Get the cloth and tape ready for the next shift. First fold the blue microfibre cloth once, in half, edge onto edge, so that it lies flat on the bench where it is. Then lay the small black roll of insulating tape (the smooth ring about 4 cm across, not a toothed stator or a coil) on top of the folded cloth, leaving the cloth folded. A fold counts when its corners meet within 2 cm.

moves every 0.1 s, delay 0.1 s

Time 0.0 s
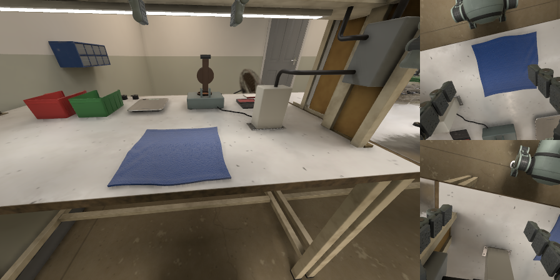C531 R589500307500600500401500490116e615464230 L495486312500600500401500490116e431450262 E494531

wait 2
R501500500
R503501499501500501500
R505502498501501502500
R507503497501501503500e505506492
R509504496502501503500
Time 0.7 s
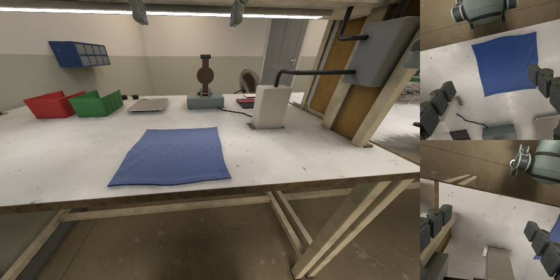C531 R590500307498600501400499490116e617465229 L495486312500600500401500490116e431450262 E494531

R510504495503501503500
R511506495503501504500e510513489
R511508495503501505500e510514488
R511509495503501505500e512517488
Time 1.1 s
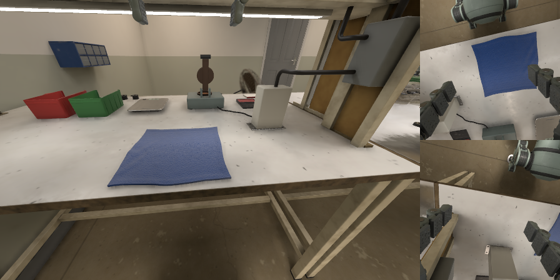C531 R595502305493600505401493492116e621470225 L495486312500600500401500490116e431450262 E494531

R511510495503500506500e513519489
R510512496503500507500e514522489
R509514497504500507500e515525490
R508516498504499507500e515528492
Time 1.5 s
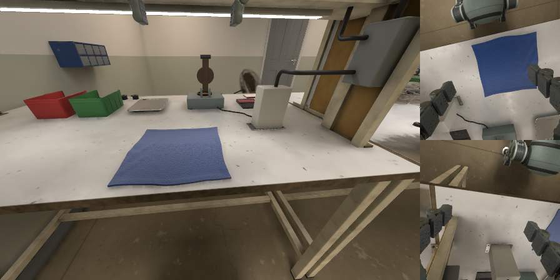C531 R599507303483598510402484492116e627479219 L495487312500600500401500490116e431450262 E494531

R505518499504497507500
R502518501504496508500
R499518503504496508500e514532500
R495519504504495508500e514534504
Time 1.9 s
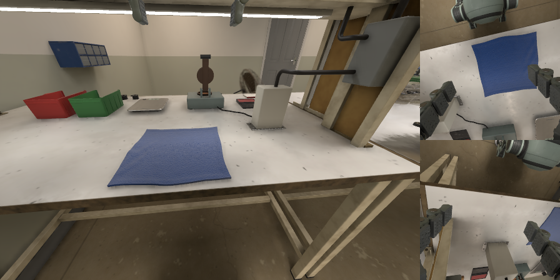C531 R602515302470594516405472487116e633492216 L495486312500600500401500490116e431450262 E494531

R491519506504494507500e513534507
R486518508504493507500e512533512
R482517511505491507500e511533516
R478515512505490506500e509530520
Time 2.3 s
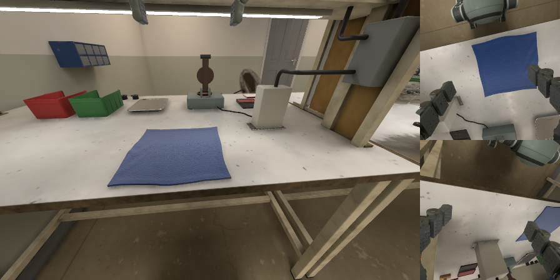C531 R598523305458588519411462476116e639508219 L495486312500600500401500490116e431450262 E494531

R474512512505489504500e507526524
R471510511505488503500e506524527
R468507511506488503500e504520528
R466505510506487502500e502514529
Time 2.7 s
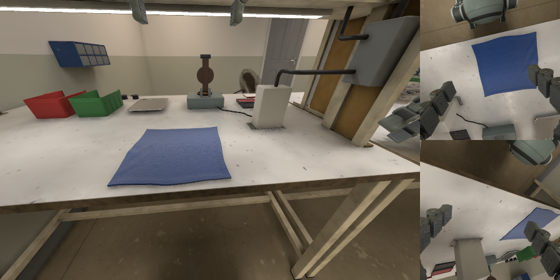C531 R586529310448583518419459458116e643520230 L495486312500600500401500490116e431450262 E494531

R465504509506487500500e501509532
R465502507506487498500e500505533
R465501505506487497500
R466501503505487496500e496497533
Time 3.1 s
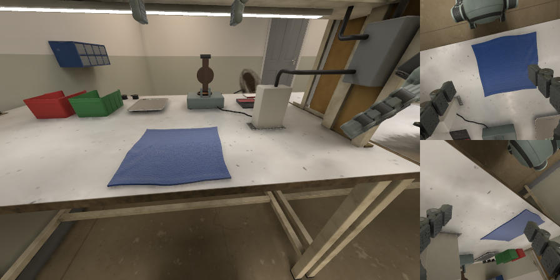C531 R571530314445582515430464439116e643525244 L495486312500600500401500490116e431450262 E494531

R468500502505488495500e494491530 Le499498500
R471500501506489493500e493486526
R471499499507488491500e492482526
R474500498506490491500e490478523
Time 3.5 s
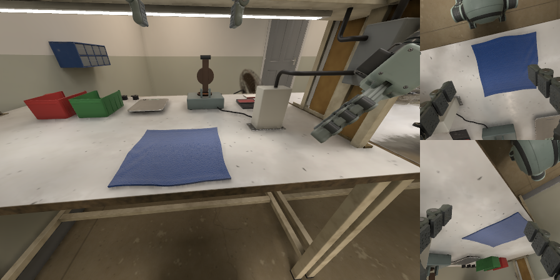C531 R556531315450586511440475424116e640522258 L495487312500600500401500490116e431450262 E494531

R480500498506492491500e490477518
R483500498506492490500e492478515
R486501498506493490500e490476512
R489501498505494490500e491475508
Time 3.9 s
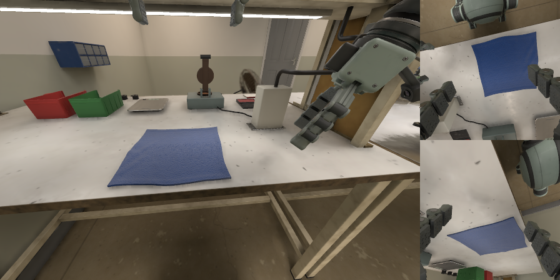C531 R547531315462592513449491414116e636511267 L495486312500600500401500490116e431450262 E494531

R492500498505495490500e490474506
R494500499505496490500e491475503
R496500499505496491500e491477501
R498500499505497491500e492478499
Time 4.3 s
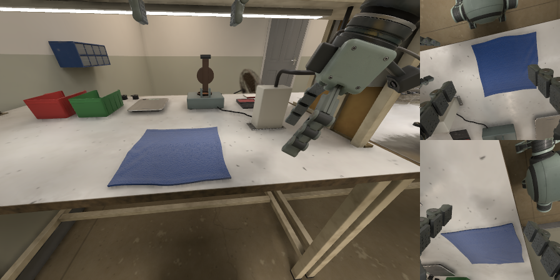C531 R543531314476595518456506410116e631500270 L495486312500600500401500490116e431450262 E494531

R500500500505498492500e492479497
R501500500504499493500
R502499500503499493500e493484497
R502499500503499494500e493483495
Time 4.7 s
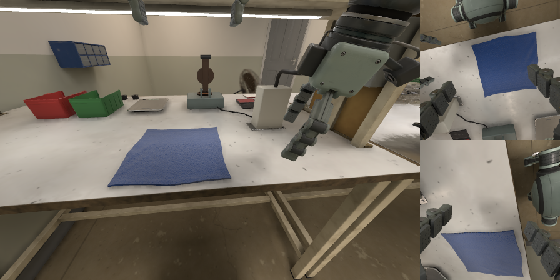C531 R543531314487596524461518410116e628491269 L495487312500600500401500490116e431450262 E494531

R502499500503500495500
R502499500502500496500e496490496
R502500500501500497500
R501499500501500498500
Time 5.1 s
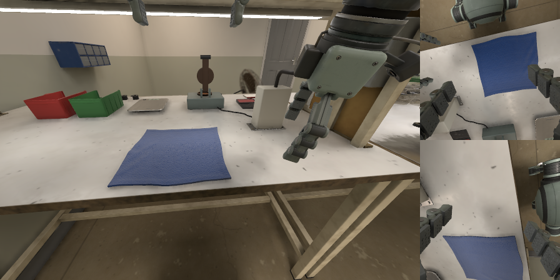C531 R543531314495596528463524410116e626485267 L495487312500600500401500490116e431450262 E494531

R501500500501500499500
hold
hold
R498501502499499500500 L497505501500497500497
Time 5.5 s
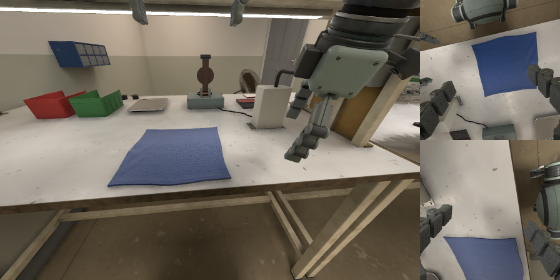C531 R544531314497595530464526411116e625484267 L495486312500600500401500490116e431450262 E494531

R495501503499499500494 L494510503500493500490
R493502505499498499500 L490515506500489500500
R492502506498497499489 L487520507500486500484
R490503507498496499500 L485523508500484500500e489501496
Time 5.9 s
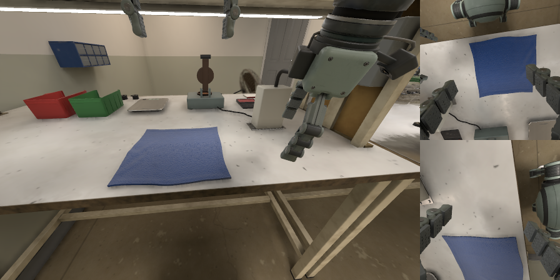C531 R542531315497596528465525410115e623483269 L493491314500600500402500480107e429451262 E494531

R487504508498496499489 L485523508500483500494e490500495
R485504510497496499500 L485523507500483500500e488503499
R484505511496495499490 L485523508500483500491e484509506
R484505511497494499500 L485523509500483500500e482511509
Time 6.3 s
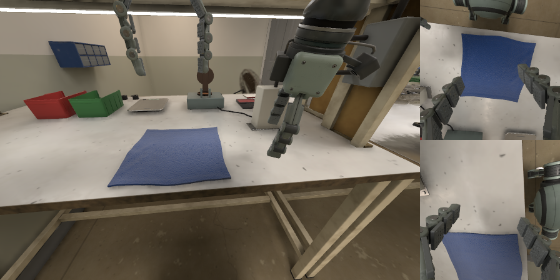C531 R537533319497597524471522407098e618480275 L486501317500600500411500455093e423452261 E494531

R484505511497494499491 L485523508500484500491e482512509
R483505511497494499500 L484522507500484500500e485510506
R483505512497494499491 L484522509500483500493e488507502
R483505512497495500500 L484521509500483500500e486510505
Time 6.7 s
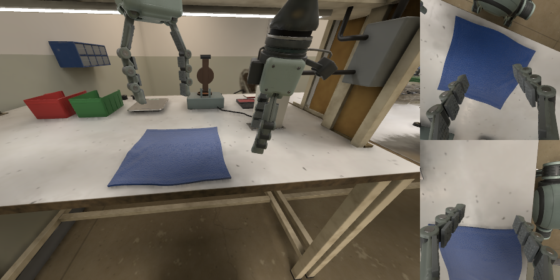C531 R529535324497598518481517403084e610477282 L479511321500600500425500434078e416457264 E494531

R483505511496495500490 L484521508500484500493e485511506
R483505511496494499500 L484521508500484500500
R483505511497494499491 L484520509500483500493
R484505511497494499500 L483520509500483501500e489509503
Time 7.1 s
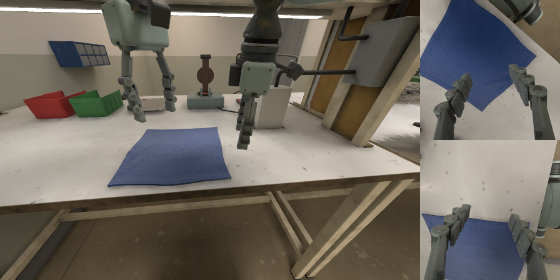C531 R521538329497599511489511401069e602476289 L472521325500600500445500417066e410460266 E494531

R484505512497495499492 L482519509500483500495e486513506
R483505512497495499500 L482519509500483500500e487511504
R484505511497494499493 L482519509500484500495e489510504
R486504510497495499500 L483518510501484500500e490510503
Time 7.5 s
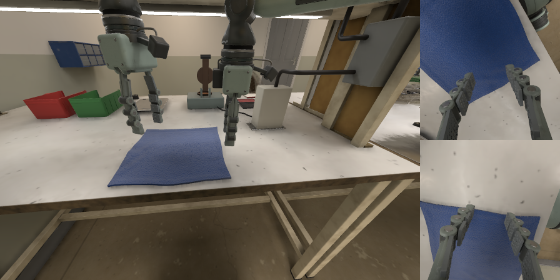C531 R514540334499600506498506400055e593476297 L464530329500600499469500405056e405465268 E494531

R487503509498496500496 L482518510500483500495e489511503
R489503507498496500500 L482517509500484500500e490510503
R491503506498497500500 L484516509500485501500e490511504
R493502504499498500500 L487512506500488501500e491511504
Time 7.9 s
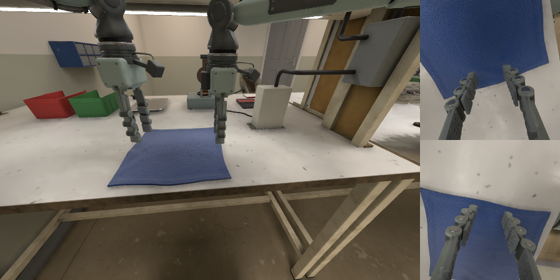C531 R508541338499600501505501400046e586478301 L456538333501600500494500400046e400470269 E494531

R495502503500498499500 L491508505500492500500e492509502
R498501502500499500500 L495504502501496500500e496505501
R500500501500500500497
R500499500500500500497 L501500500
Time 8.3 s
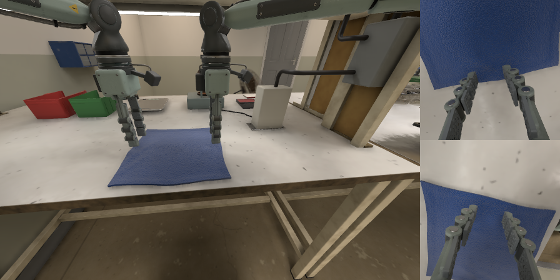C531 R506542340500600500508500400046e583478303 L452542335500600500508500400046e397474271 E494531

hold
R500500500500500500497
hold
hold
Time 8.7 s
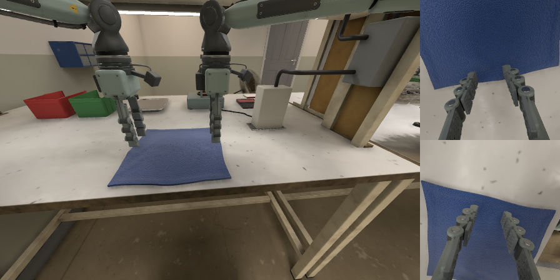C531 R506542340500600500508500400043e582478303 L452542335500600500508500400046e397474271 E494531

hold
R500508500 L500507500
R501514500500501500500 L500514500
R501516500 L500516501
R501514499 L501513501
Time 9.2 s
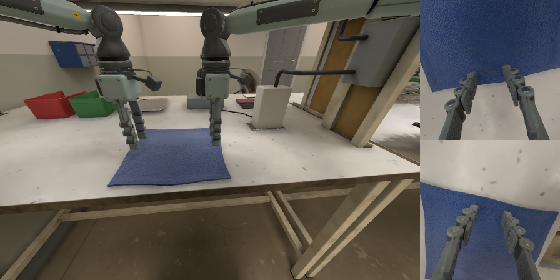C531 R506545340500600500507500400043e583480304 L452545335500600500507500400046e397475271 E494531

R500511499 L501510500
R500508500 L500508500
L499505500500500500497
R500504500
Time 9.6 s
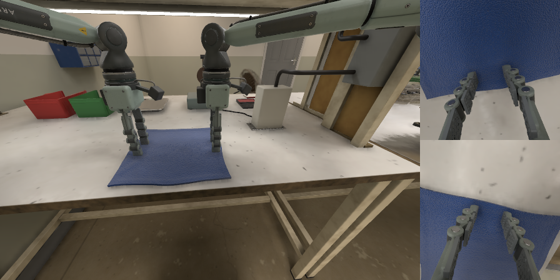C531 R506550340500600500507500400043e583481305 L452550336500600500508500400046e396476273 E494531

hold
L500503500499500500508
hold
hold
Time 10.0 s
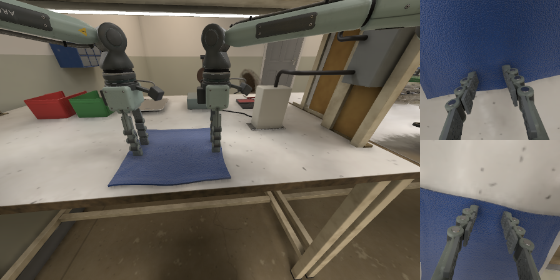C531 R506550340500600500507500400043e584482305 L452550336500600500508500400043e396476273 E494531

hold
hold
R500504500500500500490 L499503500500500500490
R500504500500500500490 L499503500500500500490
R500504501500500500490 L500503500500500500490
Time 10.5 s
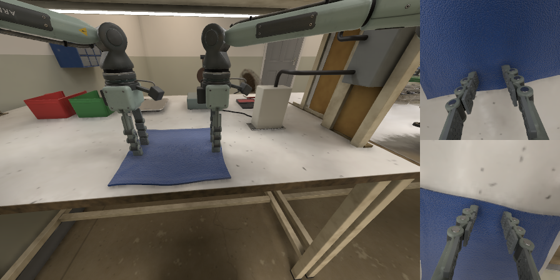C531 R506550340500600500507500400043e584482305 L452550336500600500508500400044e396476273 E494531

hold
R500504500499500500490
R500504500499500500490 L499503500499500500490
R500504500500500500490 L499503500499500500490
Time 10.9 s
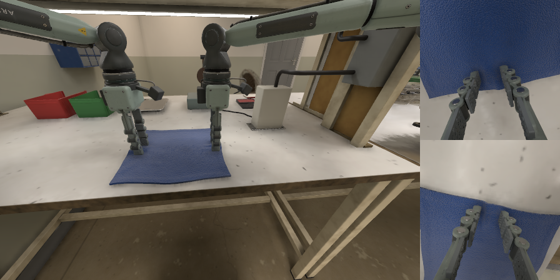C531 R506550340500600500507500400033e584482305 L452550336500600500508500400034e396476273 E494531

R500504500500500500490 L500503500500500500490
L500503500500500500490
R500504500500500500490 L499503500500500500490
R500504500500500500490 L499503501499500500492
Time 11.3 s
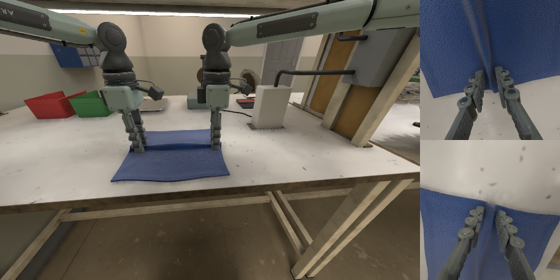C531 R506550340499600500507500400023e584482305 L452550336500600500508500400016e396476273 E494531

R500504501499499499490 L500502500499500500495
R500504501499499499490 L500502500
R500503500500500500493
R500503500500500500493 L500503500
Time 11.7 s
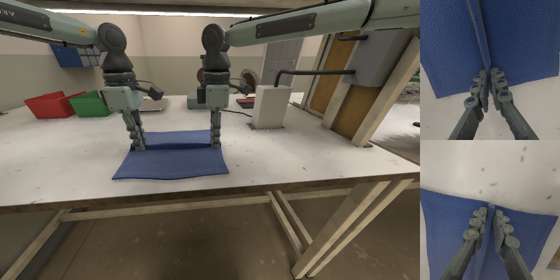C531 R506550340500600500507500400013e584482305 L452550335500600500508500400005e396477273 E494531

R500504500500500500493
R500503500500500500495 L500502500500500500490
R501503500
hold
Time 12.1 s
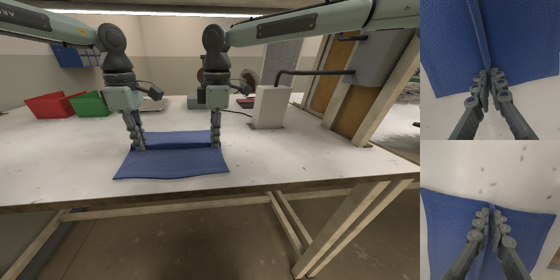C531 R506550340499600500507500400005e584482305 L452550336501600500508500400005e396477273 E494531

hold
R500504500
hold
hold
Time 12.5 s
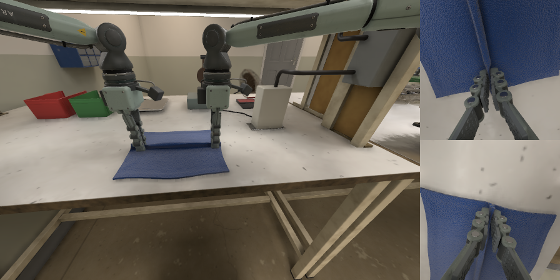C531 R506550340499600500507500400005e584482305 L452550336501600500508500400004e396477273 E494531

L500503500
hold
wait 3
R500493501502500500500 L499493501502501501500
R500481503506500500500 L499481503506501501500
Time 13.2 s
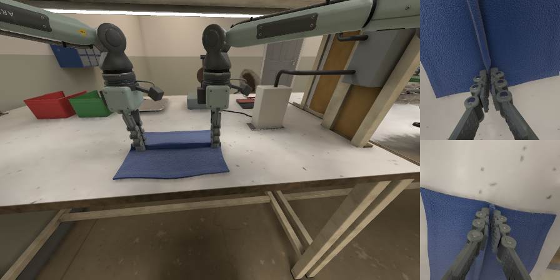C531 R506550340499600501507501400005e584482305 L452550336500600501508501400004e396477273 E494531

R500468505510500500490 L500468505510500501500
R500460508512500500500e501480484 L500459508512500501500e501485483
R499458513513500500500e500479484 L499458513513501502500e502485484
R498459517514500501500e499483486 L499459517514501502500e503488487
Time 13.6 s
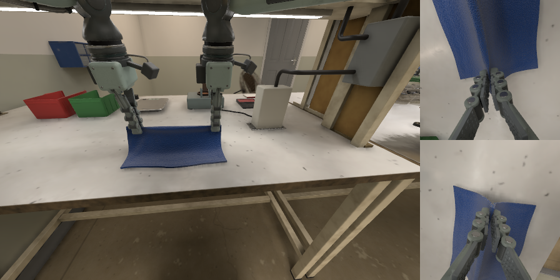C531 R506535343499599516507516402004e585476300 L452535339499599516507516402004e395472267 E494531

R498461520514499501500e499486488 L499461520514500501500e503490489
R499463520514500501500e498488489 L499463520514500501500e503491491
R499472514513500501500e501490490 L499472514513500501500
R499485506512500501500 L500485506511500501500e493502492
